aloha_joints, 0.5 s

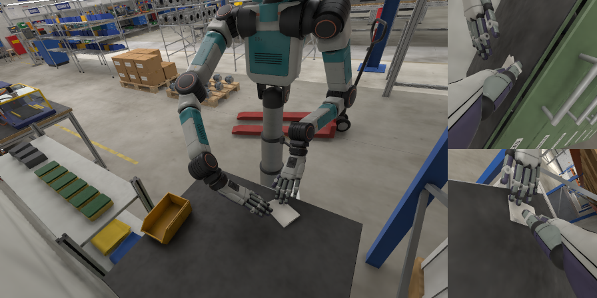R joints 61 5 -95 48 115 -47 -97, 516 103 1013, 21 10 -97, -43 90 0, 26, tips 56 104 74, 27 140 92, 5 150 97, -17 141 93, -39 121 81. L joints -26 13 -8 121 -9 -60 3, 307 217 987, -1 27 -96, -98 17 6, 18, tips 55 -104 74, 30 -132 101, 8 -141 106, -18 -142 93, -39 -121 80. Torso joints 713. Camera 873 361 1643, -61 -49 -62, -55 83 -12
[-0.458, 0.225, -0.147, 2.112, -0.158, -1.050, 0.046, 0.19, 0.055, -0.104, 0.074, 0.030, -0.132, 0.101, 0.008, -0.141, 0.106, -0.018, -0.142, 0.093, -0.039, -0.121, 0.080, 1.071, 0.088, -1.667, 0.831, 2.011, -0.816, -1.694, 0.28, 0.056, 0.104, 0.074, 0.027, 0.140, 0.092, 0.005, 0.150, 0.097, -0.017, 0.141, 0.093, -0.039, 0.121, 0.081, 0.713]

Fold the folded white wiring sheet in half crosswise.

[-0.404, 0.332, -0.053, 2.113, 0.018, -1.118, -0.008, 0.28, 0.056, -0.104, 0.074, 0.027, -0.140, 0.093, 0.005, -0.149, 0.098, -0.017, -0.141, 0.092, -0.039, -0.121, 0.080, 1.071, 0.091, -1.667, 0.834, 2.011, -0.815, -1.694, 0.28, 0.056, 0.104, 0.075, 0.027, 0.140, 0.092, 0.005, 0.150, 0.097, -0.018, 0.141, 0.093, -0.039, 0.120, 0.081, 0.713]
